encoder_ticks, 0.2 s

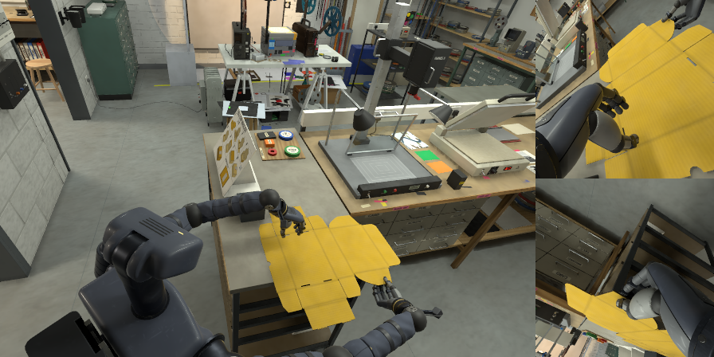R joints 57 27 -7 30 71 -69 105, 768 -356 862, 71 71 0, 0 0 -100, 0, tips 15 40 124, 21 52 126, 3 52 125, -12 51 122, -28 50 109. L joints 69 16 -54 86 49 -83 25, 624 9 959, -1 0 -100, -87 49 1, 47, tips 15 -15 125, 21 -77 125, 4 -76 126, -12 -75 122, -27 -78 109. Torso joints 630. Base. Camera -61 -377 1860, 61 48 -63, 66 -75 8
2700,2355,1966,2395,2852,1258,3247,0,15,40,124,21,52,126,3,52,125,-12,51,122,-28,50,109,2834,2232,1432,3025,2606,1104,2333,47,15,-15,125,21,-77,125,4,-76,126,-12,-75,122,-27,-78,109,630,0,0,2048

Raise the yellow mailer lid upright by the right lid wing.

2702,2355,1967,2390,2853,1256,3246,0,20,81,99,18,23,109,4,43,120,-12,46,119,-27,48,108,2820,2201,1409,2986,2579,1142,2338,37,15,-18,125,21,-72,125,4,-70,126,-12,-70,122,-27,-74,109,630,0,0,2048
